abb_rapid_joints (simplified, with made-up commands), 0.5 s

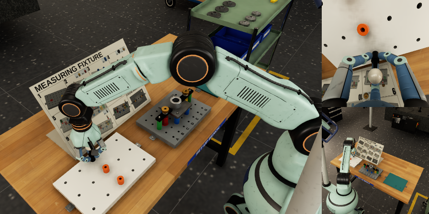R joints -33 50 67 -5 57 -5, 518 347 892, 0 0 -100, 76 65 0, 17, tips 0 -16 147, 14 8 147, -15 9 147. Torso joints 281. Base. Camera 4 610 1619, 45 -57 -69, -78 -63 1
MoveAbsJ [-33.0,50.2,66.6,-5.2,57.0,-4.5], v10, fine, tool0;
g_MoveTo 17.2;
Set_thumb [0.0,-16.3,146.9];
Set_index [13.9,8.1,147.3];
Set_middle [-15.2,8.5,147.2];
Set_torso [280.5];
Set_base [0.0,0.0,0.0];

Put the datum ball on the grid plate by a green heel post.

MoveAbsJ [-33.1,49.3,66.1,-5.2,58.3,-4.6], v30, fine, tool0;
g_MoveTo 0.4;
Set_thumb [0.0,-7.7,143.4];
Set_index [4.8,3.0,142.4];
Set_middle [-7.2,4.5,142.3];
Set_base [0.0,0.1,0.0];
